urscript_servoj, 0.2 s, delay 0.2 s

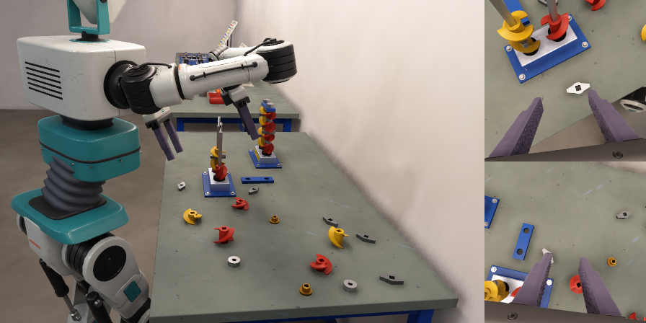R joints 111 48 -105 121 -102 91 110, 464 -251 237, 34 -26 -91, -62 -79 -1, 43. L joints 91 36 -107 126 -112 55 33, 374 19 120, 18 -38 -91, -89 -45 0, 72. Torso joints 365. Base. Camera -541 -990 629, 74 57 -37, 62 -78 5
servoj([1.9362, 0.8385, -1.8412, 2.1133, -1.7740, 1.5924, 1.9166]) # right
rq_move(169) # right
servoj([1.5920, 0.6265, -1.8666, 2.2012, -1.9621, 0.9566, 0.5838]) # left
rq_move(112) # left
set_torso([0.365])
set_base([0.000, 0.000, 0.0000])

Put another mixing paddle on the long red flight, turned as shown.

servoj([1.9207, 1.1161, -1.9090, 2.1744, -1.8789, 1.5675, 1.8067]) # right
servoj([1.4179, 0.4295, -1.9160, 2.0984, -2.2559, 0.9945, 0.8880]) # left
set_base([0.000, 0.000, 0.0001])
